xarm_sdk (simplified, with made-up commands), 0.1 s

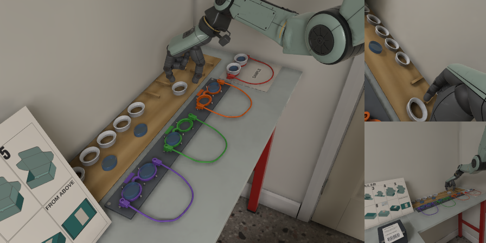R 645 -215 802, 0 0 -100, 92 38 0, 31, tips 20 22 149, 20 90 150, 8 53 89, -13 48 80. Base. Camera 218 587 1428, 36 -66 -66, -88 -47 0
arm.set_servo_cartesian([645.0, -214.7, 801.6, -179.8, 0.0, 112.6])
arm.set_gripper_position(226)
arm.move_thumb(19.6, 21.8, 148.6)
arm.move_index(19.7, 90.3, 149.9)
arm.move_middle(8.2, 52.9, 89.1)
arm.move_ring(-13.5, 48.3, 79.7)
base.move(0.0, 0.0, 0.0)

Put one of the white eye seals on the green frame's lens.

arm.set_servo_cartesian([653.7, -210.2, 796.9, -180.1, 0.2, 113.4])
arm.set_gripper_position(237)
arm.move_thumb(19.8, 20.6, 148.6)
arm.move_index(19.6, 91.2, 150.1)
arm.move_middle(8.2, 52.8, 88.7)
arm.move_ring(-13.5, 48.3, 79.8)
